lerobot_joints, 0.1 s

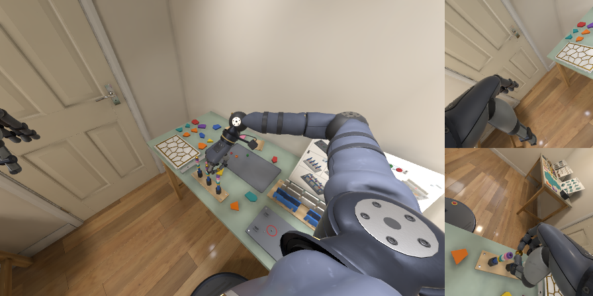R joints 79 63 -91 103 116 -61 -64, 459 -221 175, 0 0 -100, -6 100 0, 3, tips 18 34 106, 19 58 108, 7 45 64, -10 43 57, -22 41 52. L joints 76 37 -35 106 55 -115 42, 549 217 438, 0 0 -100, -100 0 0, 96, tips 15 12 123, 21 -106 124, 4 -106 125, -13 -107 122, -28 -104 102. Torso joints 752. Base. Head -31 44. Camera 121 -42 669, 62 -37 -69, -51 -86 0
{"right_j1.pos": 79.3, "right_j2.pos": 63.0, "right_j3.pos": -91.0, "right_j4.pos": 103.3, "right_j5.pos": 115.8, "right_j6.pos": -60.7, "right_j7.pos": -63.8, "right_grip.pos": 3, "right_thumb_x.pos": 17.9, "right_thumb_y.pos": 33.7, "right_thumb_z.pos": 106.4, "right_index_x.pos": 18.7, "right_index_y.pos": 58.2, "right_index_z.pos": 107.9, "right_middle_x.pos": 6.6, "right_middle_y.pos": 44.6, "right_middle_z.pos": 63.9, "right_ring_x.pos": -9.7, "right_ring_y.pos": 42.7, "right_ring_z.pos": 57.1, "right_little_x.pos": -21.8, "right_little_y.pos": 41.3, "right_little_z.pos": 51.8, "left_j1.pos": 76.5, "left_j2.pos": 36.6, "left_j3.pos": -35.3, "left_j4.pos": 106.4, "left_j5.pos": 54.9, "left_j6.pos": -114.7, "left_j7.pos": 42.4, "left_grip.pos": 100, "left_thumb_x.pos": 15.1, "left_thumb_y.pos": 12.0, "left_thumb_z.pos": 123.1, "left_index_x.pos": 21.1, "left_index_y.pos": -105.7, "left_index_z.pos": 124.2, "left_middle_x.pos": 4.0, "left_middle_y.pos": -106.2, "left_middle_z.pos": 125.3, "left_ring_x.pos": -12.6, "left_ring_y.pos": -106.9, "left_ring_z.pos": 121.5, "left_little_x.pos": -28.1, "left_little_y.pos": -104.4, "left_little_z.pos": 102.2, "t1.pos": 752.5, "forward.pos": 0.0, "left.pos": 0.0, "turn_left.pos": 0.0, "pan.pos": -30.8, "tilt.pos": 43.5}

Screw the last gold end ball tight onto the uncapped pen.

{"right_j1.pos": 79.0, "right_j2.pos": 62.4, "right_j3.pos": -90.8, "right_j4.pos": 103.3, "right_j5.pos": 115.9, "right_j6.pos": -61.0, "right_j7.pos": -64.3, "right_grip.pos": 0, "right_thumb_x.pos": 18.4, "right_thumb_y.pos": 37.6, "right_thumb_z.pos": 105.0, "right_index_x.pos": 19.3, "right_index_y.pos": 54.3, "right_index_z.pos": 105.9, "right_middle_x.pos": 6.6, "right_middle_y.pos": 44.7, "right_middle_z.pos": 64.0, "right_ring_x.pos": -9.7, "right_ring_y.pos": 42.9, "right_ring_z.pos": 57.0, "right_little_x.pos": -21.2, "right_little_y.pos": 40.4, "right_little_z.pos": 52.4, "left_j1.pos": 76.4, "left_j2.pos": 36.6, "left_j3.pos": -35.3, "left_j4.pos": 106.5, "left_j5.pos": 54.8, "left_j6.pos": -114.7, "left_j7.pos": 42.5, "left_grip.pos": 100, "left_thumb_x.pos": 15.1, "left_thumb_y.pos": 12.0, "left_thumb_z.pos": 123.1, "left_index_x.pos": 21.1, "left_index_y.pos": -105.7, "left_index_z.pos": 124.2, "left_middle_x.pos": 4.0, "left_middle_y.pos": -106.2, "left_middle_z.pos": 125.3, "left_ring_x.pos": -12.6, "left_ring_y.pos": -106.9, "left_ring_z.pos": 121.5, "left_little_x.pos": -28.1, "left_little_y.pos": -104.4, "left_little_z.pos": 102.2, "t1.pos": 753.2, "forward.pos": 0.0, "left.pos": 0.0, "turn_left.pos": 0.0, "pan.pos": -30.7, "tilt.pos": 43.6}
